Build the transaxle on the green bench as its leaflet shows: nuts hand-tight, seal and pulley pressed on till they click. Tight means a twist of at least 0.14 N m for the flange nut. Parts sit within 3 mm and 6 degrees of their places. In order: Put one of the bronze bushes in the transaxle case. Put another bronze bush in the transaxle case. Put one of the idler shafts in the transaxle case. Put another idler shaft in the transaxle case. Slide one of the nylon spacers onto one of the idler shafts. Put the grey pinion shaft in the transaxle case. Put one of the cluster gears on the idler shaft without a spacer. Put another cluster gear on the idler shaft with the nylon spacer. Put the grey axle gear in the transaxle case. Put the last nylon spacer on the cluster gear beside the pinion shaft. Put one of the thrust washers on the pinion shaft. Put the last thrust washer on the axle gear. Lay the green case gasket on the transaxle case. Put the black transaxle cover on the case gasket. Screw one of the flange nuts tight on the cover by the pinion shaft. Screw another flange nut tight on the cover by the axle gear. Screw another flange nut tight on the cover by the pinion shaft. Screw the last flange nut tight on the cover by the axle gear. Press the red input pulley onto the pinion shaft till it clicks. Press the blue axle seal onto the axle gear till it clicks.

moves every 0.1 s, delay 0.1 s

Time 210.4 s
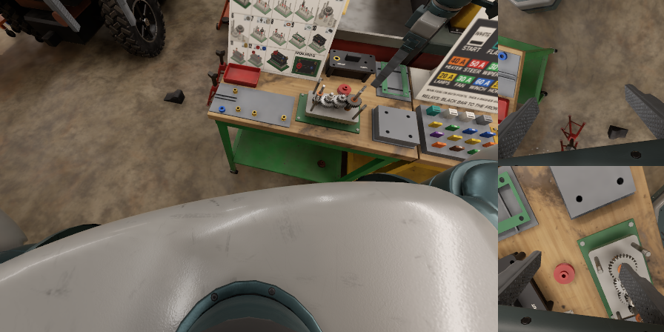C569 R615602372500600500427500431116e655548298 L409567374500600500401500483128e366519303 E490569

R525500516500524500500
R525500516500524500500
R526501517501524499500
R529503518501523499500
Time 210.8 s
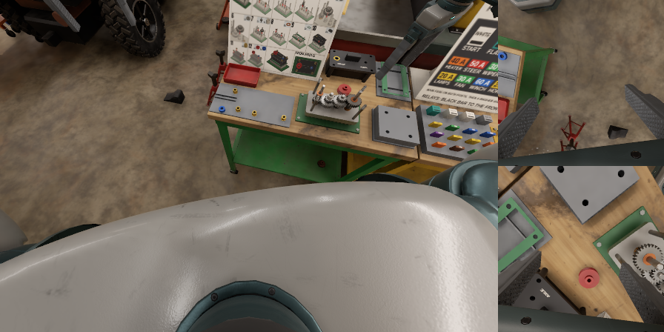C569 R624603378499600500410499457116e654548299 L409567374500600500401500483128e365519303 E490569

R531506520501523499500
R533508521500522499500e493500514
R534509522500522499500
R534508523500521499500
